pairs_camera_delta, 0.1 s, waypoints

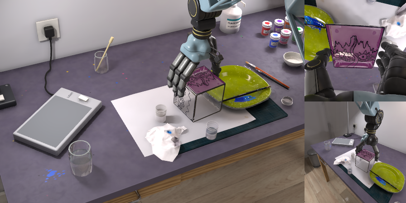R 150 -74 1476, -3 77 64, -85 32 -42, 143, tips 0 -84 176, 30 82 178, 0 82 178, -30 82 178. Camera 1000, 3 -77 -64

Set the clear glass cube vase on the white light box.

position x=+0 y=+0 z=+0 rotation rx=+0.2 ry=+0.3 rz=+0.2 grip=-1 thumb thumb_x=+0 thumb_y=+2 thumb_z=+0 index index_x=+0 index_y=-2 index_z=+0 middle middle_x=+0 middle_y=-2 middle_z=+0 ring ring_x=+0 ring_y=-2 ring_z=+0
